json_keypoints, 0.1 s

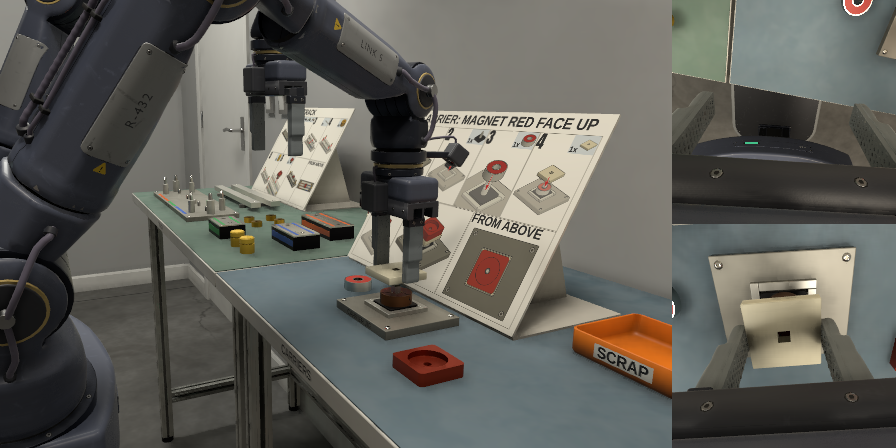R 502 -229 68, 0 0 -100, -8 -100 0, 57. L 446 -5 214, 0 0 -100, 0 -100 0, 110. Camera 36 -797 275, 54 82 -20, 84 -55 1
{"right": {"points": [501.9, -229.0, 188.2, 505.1, -190.8, 68.1, 498.6, -267.6, 68.2]}, "left": {"points": [446.0, -5.3, 334.2, 445.7, -70.1, 214.1, 445.7, 59.9, 214.3]}}

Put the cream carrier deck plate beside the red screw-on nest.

{"right": {"points": [502.0, -229.0, 191.3, 505.0, -193.7, 71.2, 499.0, -264.8, 71.4]}, "left": {"points": [446.0, -5.0, 334.2, 445.9, -69.9, 214.1, 445.9, 60.1, 214.2]}}
